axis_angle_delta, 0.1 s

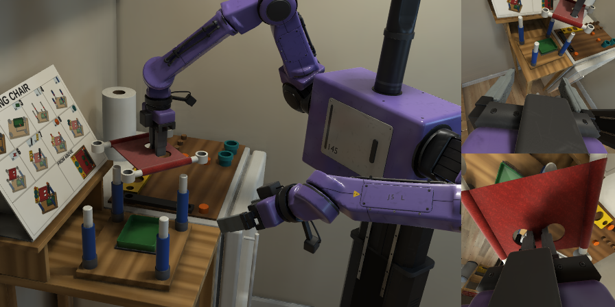R 431 -394 1082, -1 0 -100, 2 -100 0, 17. L 474 45 1139, 20 -79 -57, -97 -24 0, 94. Base. Camera 1059 785 1735, -53 -72 -44, -82 56 7

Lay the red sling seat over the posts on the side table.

right position: 2.4 2.3 0.1; rotation: -0.02 -0.03 1.00 12.5; gripper: 0.0
left position: 0.0 0.0 0.0
base: 0.0 0.0 0.0
